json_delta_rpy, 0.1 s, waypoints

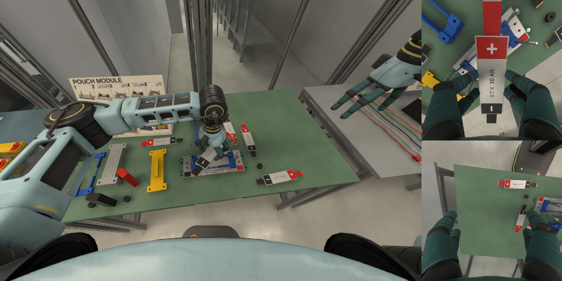R 449 -440 340, 0 0 -100, -25 97 0, 112, tips 19 -66 131, 19 66 131, -19 66 131, -19 -66 131. L 400 -6 171, -1 0 -100, -57 -82 1, 40, tips 19 28 131, 19 -28 131, -19 -28 131, -19 28 131. Base. Head 0 54. Camera 127 -2 620, 58 0 -82, 0 -100 0

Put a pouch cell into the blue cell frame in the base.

{"right": {"position": {"x": -0.2, "y": 0.6, "z": 0.2}, "rotation": {"roll": 0.4, "pitch": 0.0, "yaw": 0.0}, "thumb": {"thumb_x": 0.0, "thumb_y": 0.2, "thumb_z": 0.1}, "index": {"index_x": 0.0, "index_y": -0.3, "index_z": 0.1}, "middle": {"middle_x": 0.0, "middle_y": -0.3, "middle_z": 0.1}, "ring": {"ring_x": 0.0, "ring_y": 0.4, "ring_z": 0.2}}, "left": {"position": {"x": 17.1, "y": -2.4, "z": 0.3}, "rotation": {"roll": 0.2, "pitch": -0.4, "yaw": -29.1}, "grip": 0.23, "thumb": {"thumb_x": 0.0, "thumb_y": -12.6, "thumb_z": -3.3}, "index": {"index_x": 0.0, "index_y": 20.8, "index_z": -6.5}, "middle": {"middle_x": 0.0, "middle_y": 19.9, "middle_z": -6.0}, "ring": {"ring_x": 0.0, "ring_y": -20.0, "ring_z": -5.2}}, "base": {"forward": 0.1, "left": 0.2, "turn_left": 0.0}, "head": {"pan": 0.6, "tilt": -0.2}}
